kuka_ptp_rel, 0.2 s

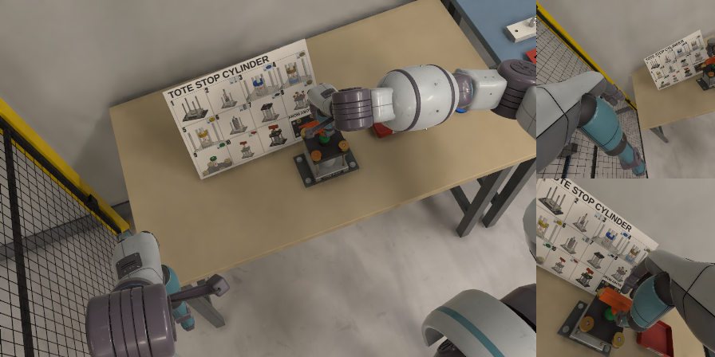R joints 93 19 -66 107 31 -107 78, 735 60 228, 4 -1 -100, 98 -22 5, 36, tips 21 29 153, 30 86 155, 6 86 154. L joints 42 84 43 114 93 -112 22, 434 551 596, 0 0 -100, -100 0 0, 119, tips 21 14 152, 30 -130 154, 6 -130 154. Torso joints 447. Base. Camera 121 445 1350, 44 -14 -89, -52 -85 -12

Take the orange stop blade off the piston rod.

R: PTP_REL {A1 -0.42, A2 0.08, A3 -0.21, A4 -0.12, A5 -0.40, A6 0.42, A7 0.03}
R: GRIP(36.0)
L: PTP_REL {A1 -0.02, A2 0.03, A3 -0.04, A4 -0.01, A5 0.00, A6 0.05, A7 0.01}
